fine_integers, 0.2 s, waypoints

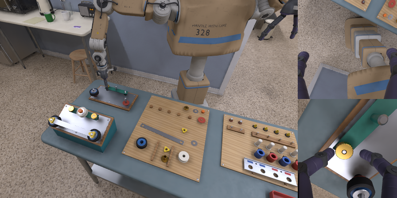R 53 -640 932, 1 -1 -100, 98 21 1, 42, tips 0 -30 146, 0 28 146. L 282 200 1341, 0 0 -100, 0 -100 0, 126, tips 0 75 146, 0 -74 147. Base. Camera 915 -449 1653, -70 8 -71, 11 99 0
5348,-63964,93218,19701,24327,-34,4156,0,-2973,14585,0,2844,14636,28204,20025,134096,-31412,-20,28,12610,0,7456,14602,0,-7403,14656,0,0,0

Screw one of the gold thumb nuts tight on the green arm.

4751,-63549,93205,22035,22438,9,4290,0,-3059,14579,0,2893,14626,28215,20038,134103,-31423,-21,10,12610,0,7456,14602,0,-7403,14656,0,4,-11
